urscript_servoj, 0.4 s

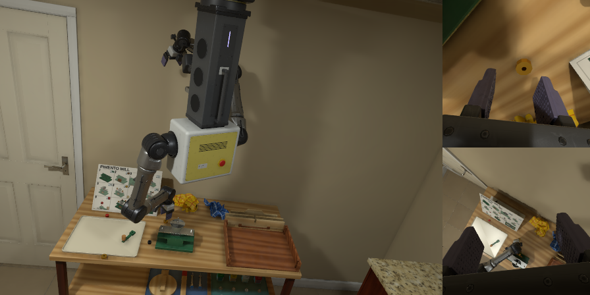R joints 142 14 -85 78 -75 99 58, 450 -10 997, 58 5 -81, 14 -99 4, 94. L joints 2 16 -58 96 9 -81 -25, 249 38 86, 4 -3 -100, 99 13 3, 50. Torso joints 774. Base. Camera -1129 753 1315, 72 -55 -42, -54 -82 16
servoj([2.4803, 0.2447, -1.4862, 1.3594, -1.3040, 1.7358, 1.0201]) # right
rq_move(0) # right
servoj([0.0318, 0.2792, -1.0182, 1.6792, 0.1579, -1.4106, -0.4281]) # left
rq_move(119) # left
set_torso([0.774])
set_base([0.000, 0.000, 0.0000])

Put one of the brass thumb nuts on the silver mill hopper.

servoj([0.0555, 0.2181, -0.9727, 1.5427, 0.1691, -1.3921, -0.3753]) # left
